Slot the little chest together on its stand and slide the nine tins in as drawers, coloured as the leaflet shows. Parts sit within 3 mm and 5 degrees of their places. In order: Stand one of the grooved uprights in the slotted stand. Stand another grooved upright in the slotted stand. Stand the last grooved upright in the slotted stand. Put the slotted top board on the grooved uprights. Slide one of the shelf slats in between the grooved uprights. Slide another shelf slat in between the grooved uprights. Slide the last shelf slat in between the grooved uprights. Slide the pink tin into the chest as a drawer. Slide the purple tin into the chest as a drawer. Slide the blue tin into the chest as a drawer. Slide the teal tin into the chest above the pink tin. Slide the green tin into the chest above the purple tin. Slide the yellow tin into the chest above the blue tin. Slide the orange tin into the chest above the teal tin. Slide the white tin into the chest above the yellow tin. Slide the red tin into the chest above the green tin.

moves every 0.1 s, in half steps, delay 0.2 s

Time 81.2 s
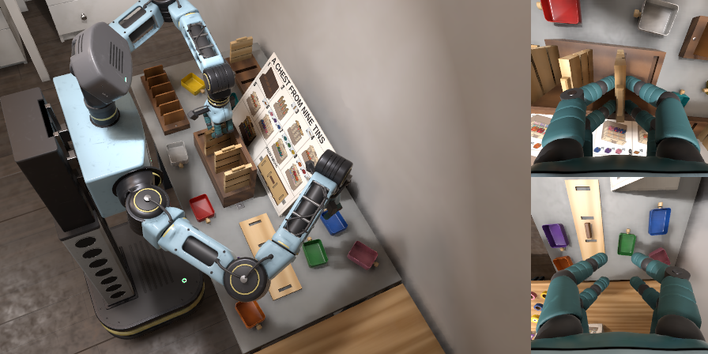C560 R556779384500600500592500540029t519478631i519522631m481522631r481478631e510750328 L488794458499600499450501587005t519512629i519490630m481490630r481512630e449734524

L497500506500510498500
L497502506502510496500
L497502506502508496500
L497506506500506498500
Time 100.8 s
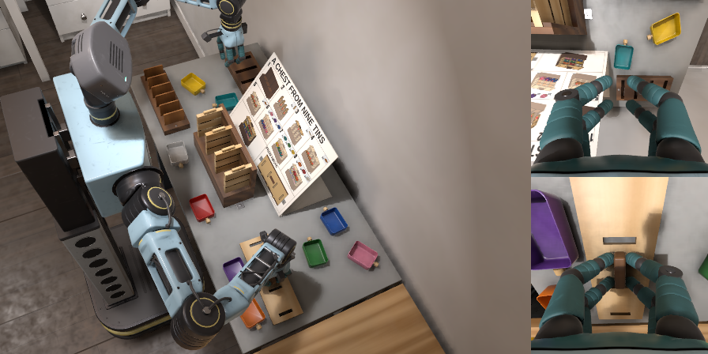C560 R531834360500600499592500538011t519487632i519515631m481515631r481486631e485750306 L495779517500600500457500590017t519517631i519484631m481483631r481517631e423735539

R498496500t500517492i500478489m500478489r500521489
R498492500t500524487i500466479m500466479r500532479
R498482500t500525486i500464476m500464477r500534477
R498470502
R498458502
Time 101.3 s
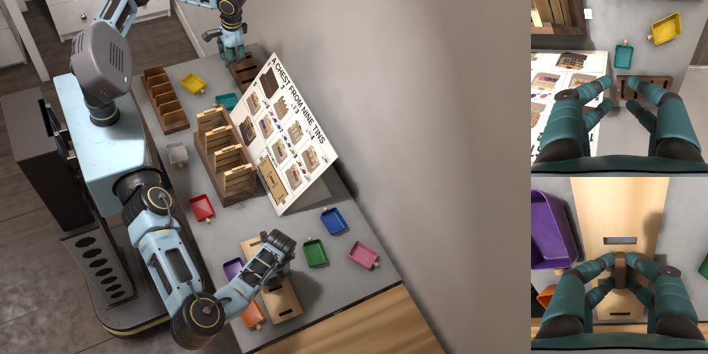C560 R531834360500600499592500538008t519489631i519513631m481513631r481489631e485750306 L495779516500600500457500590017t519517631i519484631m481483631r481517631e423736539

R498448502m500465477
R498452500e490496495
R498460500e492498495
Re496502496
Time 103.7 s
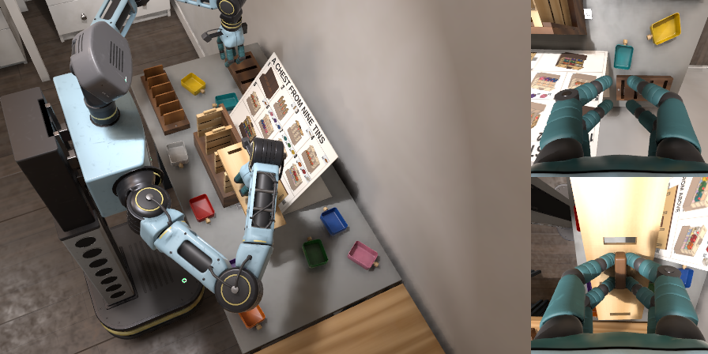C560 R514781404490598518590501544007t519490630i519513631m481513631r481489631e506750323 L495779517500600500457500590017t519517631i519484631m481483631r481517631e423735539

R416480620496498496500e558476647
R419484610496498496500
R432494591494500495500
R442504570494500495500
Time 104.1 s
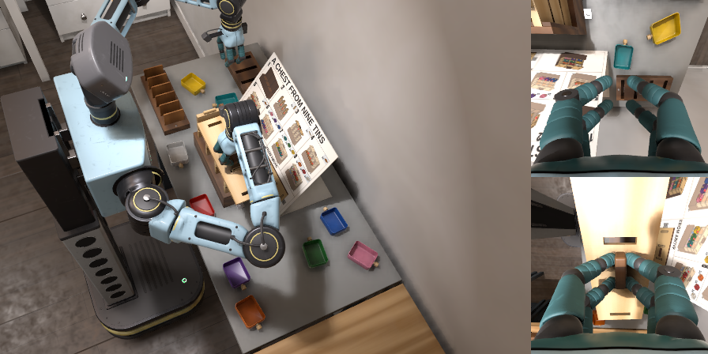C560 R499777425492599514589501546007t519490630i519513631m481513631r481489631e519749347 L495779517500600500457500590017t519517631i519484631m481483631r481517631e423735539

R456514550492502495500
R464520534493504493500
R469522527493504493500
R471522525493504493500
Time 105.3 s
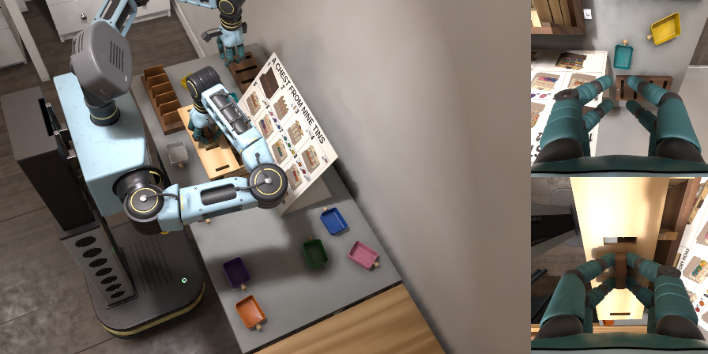C560 R481784446502600500590498543007t519490630i519513631m481513631r481489631e520743382 L495779517500600500457500590017t519517631i519484631m481483631r481517631e423736539

hold
hold
R500498496
Rt500522488i500464475r500533477
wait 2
R506500501
R514502504
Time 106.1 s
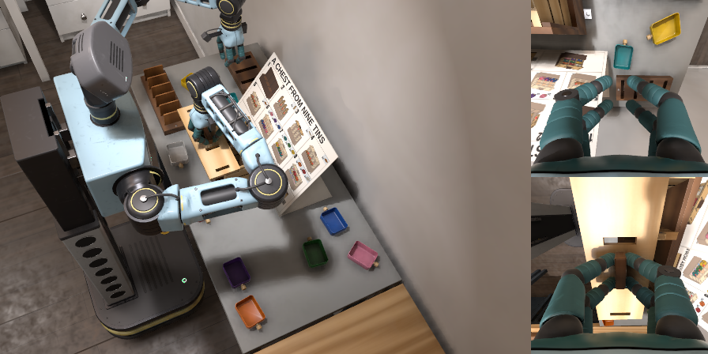C560 R481784445502600501590498543007t519490630i519513631m481513631r481489630e520744382 L495779517500600500457500590017t519517631i519484631m481483631r481517631e423736539

R529504509498500498500
R541506513498502498500
R545508515
R543510515
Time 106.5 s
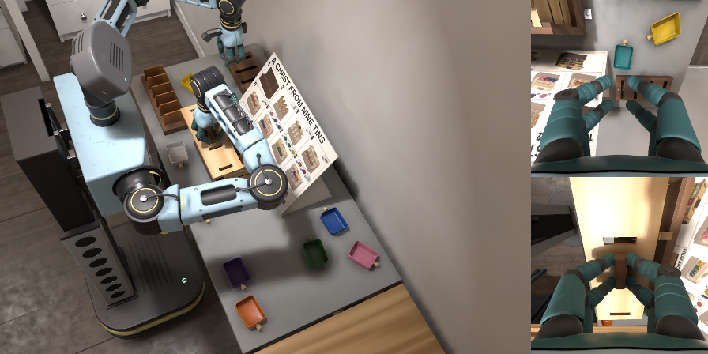C560 R485785447502600500590498543007t519490630i519513631m481513631r481489630e520744381 L495779517500600500457500590017t519517631i519484631m481483631r481517631e423736539

R533512512
R521512506
R512512503
R504512498
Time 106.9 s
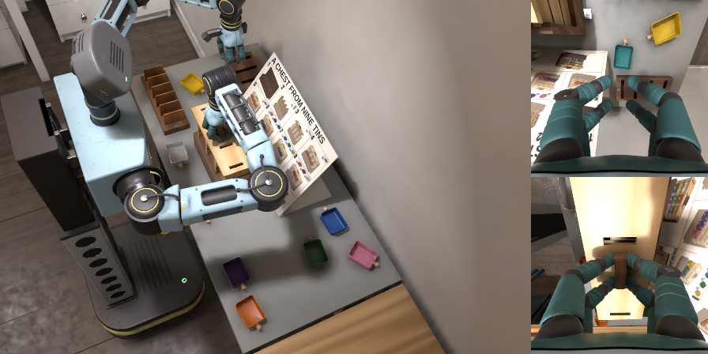C560 R491787449502600499591498542007t519490630i519513631m481513631r481489630e520745381 L495779517500600500457500590017t519517631i519484631m481483631r481517631e423736539

R500512498
R498512498
R498510498
R498508498
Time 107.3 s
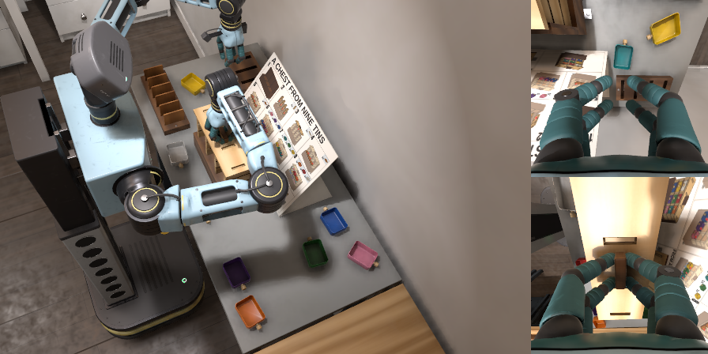C560 R493789450503600500591498542007t519490630i519513631m481513631r481489630e520746381 L495779517500600500457500590017t519517631i519484631m481483631r481517631e423736539

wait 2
Rt500517492i500471483m500472484r500526484
Rt500506498i500489496m500490496r500510496
Rt500499500i500501500m500501500r500499500
Rt500497500i500503500m500503500r500497500
Rt500495500i500505500m500505500r500495500
Rt500486500i500512500m500512500r500487500
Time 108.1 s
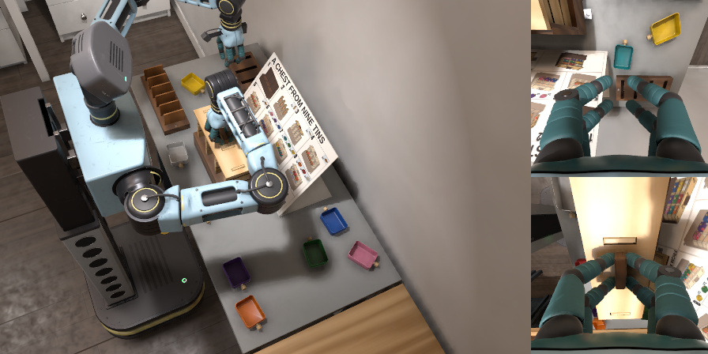C560 R493790450503600500591498542010t519488631i519514631m481514631r481488631e521747381 L495779517500600500457500590017t519517631i519484631m481483631r481517631e423736539

Rt500484501i500513500m500510500r500485500
Rt500485500i500513499m500506500r500486500 L498498498
Rt500490500i500504500r500490500
Rt500493500i500498500r500498500
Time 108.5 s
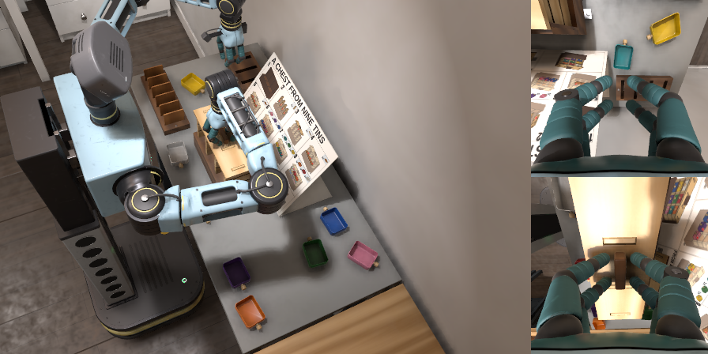C560 R493790450503600500591498542030t519478630i519524631m481524631r481478631e521747381 L495779517500600500457500590017t519517631i519484631m481483631r481517631e423736539

Rt500503500i500492499m500493498r500507499
Rt500514498i500481495m500481494r500520495
Rt500523494i500471489m500470488r500531489
Rt500521493i500473488m500474488r500528488
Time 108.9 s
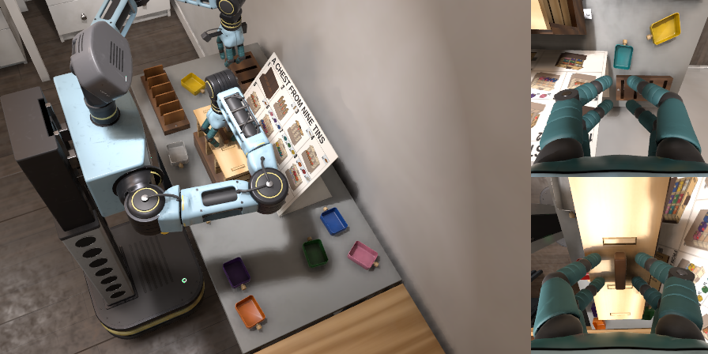C560 R493791450503600500591498542041t519470630i519527631m481525631r481471631e521747381 L495779517500600500457500590017t519517631i519484631m481483631r481517631e423736539

Rt500492503i500513504m500515504r500488504
Rt500487504i500518505m500519504r500486504
Rt500486504i500520505m500521504r500484504
Rt500492502i500509502m500509502r500493502
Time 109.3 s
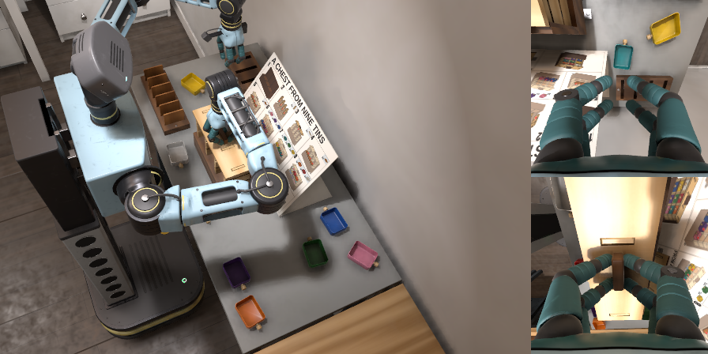C560 R493791450503600499591498542011t519485628i519512627m481512628r481486628e521747381 L495779517500600500457500590017t519517631i519484631m481483631r481517631e423736539

Rt500491501i500505500m500504500r500495500
R498492496t500491501i500501499m500500499r500498499
R498482496
R498466498e498476504
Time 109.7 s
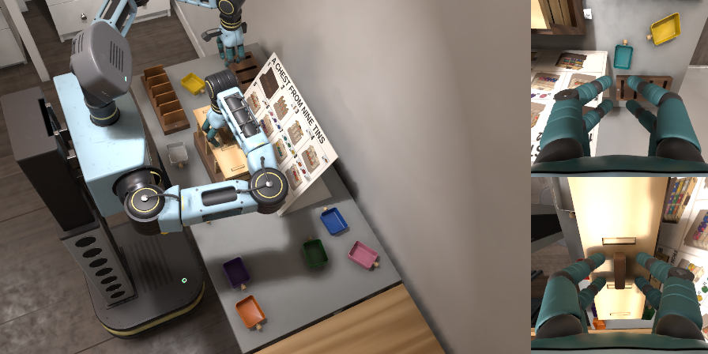C560 R493790450502600500591498542039t519474631i519529632m481529632r481472632e521747381 L495779517500600500457500590017t519517631i519484631m481483631r481517631e423736539

R498454498t500502499e498464498
R501456494500496500500t500504499e496458496
R507462489500492500500t500496499i500508500m500508500r500492500e497464490
R519466474500478500500t500493500i500509500m500509500r500491500e501476472
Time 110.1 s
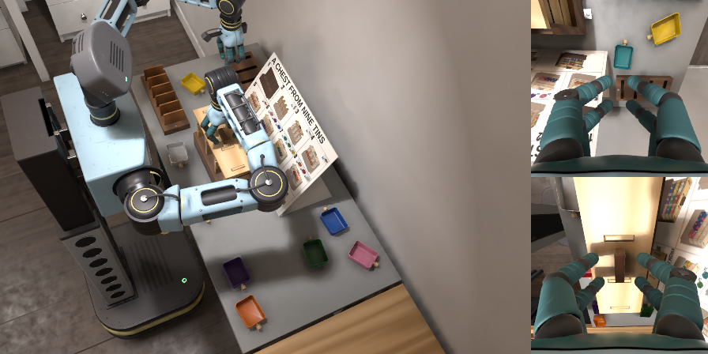C560 R492786450503600500591498542046t519467632i519529631m481529631r481471631e520744381 L495779517500600500457500590017t519517631i519484631m481483631r481517631e423736539

R533466459500462500500
R547470441498446500500e503484436
R556474430498434502500e501484420
R563478424498428502500e497490413
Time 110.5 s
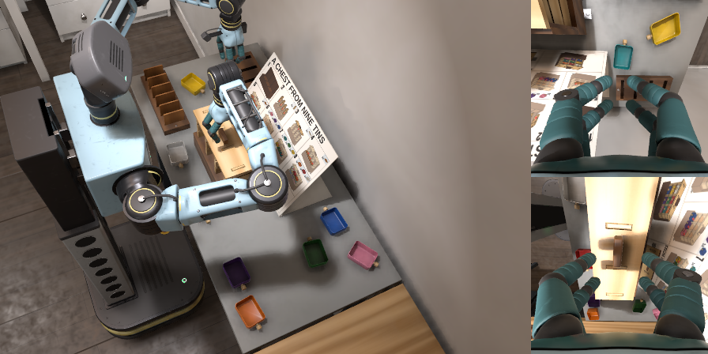C560 R495779447503600500585498552058t519463631i519536631m481536631r481464631e520739376 L495779517500600500457500590017t519517631i519484631m481483631r481517631e423736539

R563480422498426502500
R565480423498424500500
R565478421498424500500e487500420
R565480421498424500500e482496424
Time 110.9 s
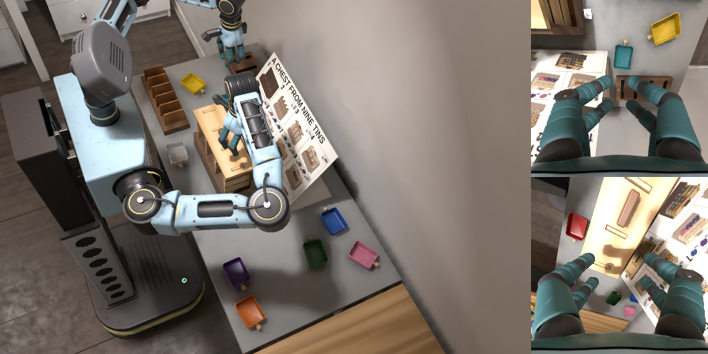C560 R506775435502600501558499581060t519462631i519538631m481538631r481462631e521737362 L495779517500600500457500590017t519517631i519484631m481483631r481517631e423736539

R565478421498424500500e480498427
R565480423498424500500e481506438
R563480424498426500500
R558482430498432500500
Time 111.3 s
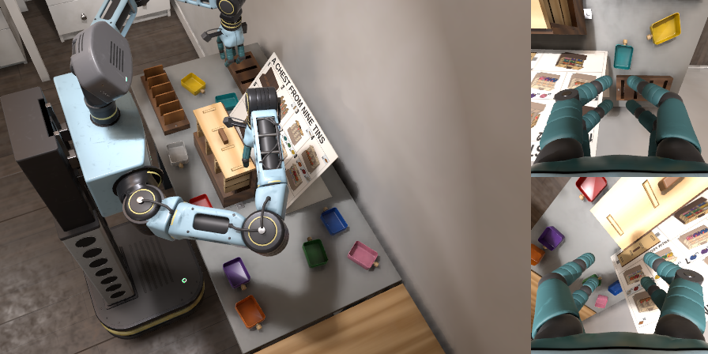C560 R517772422501600501517499599060t519462631i519538631m481538631r481462631e518738348 L495779517500600500457500590017t519517631i519484631m481483631r481517631e423736539

R551484437498442500500e480494460
R540488450498454500500e483490470
R530490463498466500500
R519494476498476500500
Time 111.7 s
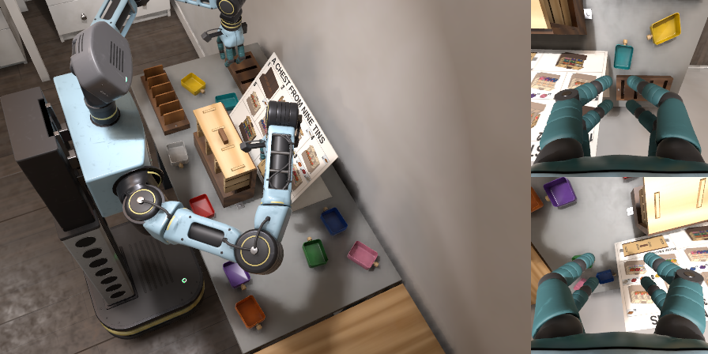C560 R528769411500600501476499597060t519462631i519538631m481538631r481462631e515739339 L495779517500600500457500590017t519517631i519484631m481483631r481517631e423736539

R512494485498484500500
hold
R500498496
hold
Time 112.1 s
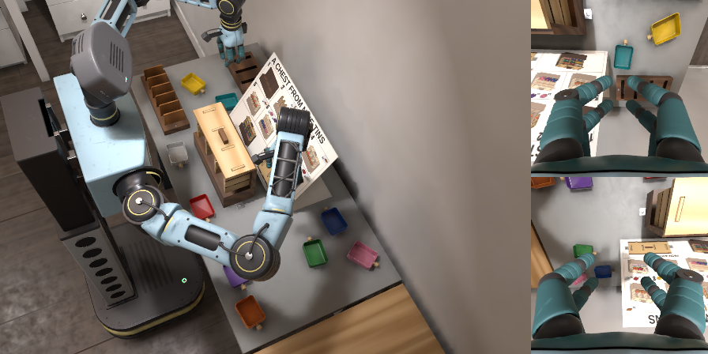C560 R532768406499600500460499592060t519462631i519538631m481538631r481462631e513738336 L495779517500600500457500590017t519517631i519484631m481483631r481517631e423736539

hold
B497500500
B489499500
B478498500
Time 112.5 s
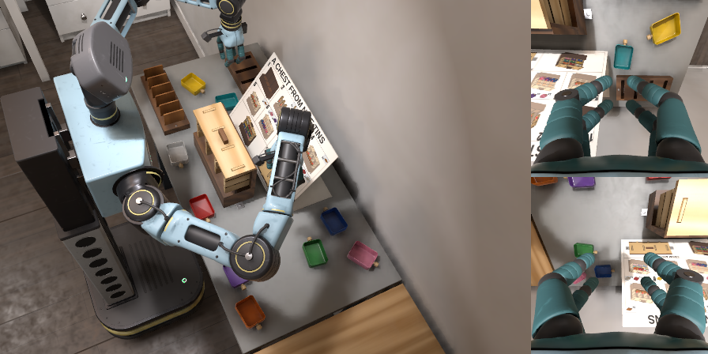C560 R533767405500600500458500591060t519462631i519538631m481538631r481462631e513738336 L495779517500600500457500590017t519517631i519484631m481483631r481517631e423736539

B466497500
B456496500
B447495500
B440494499
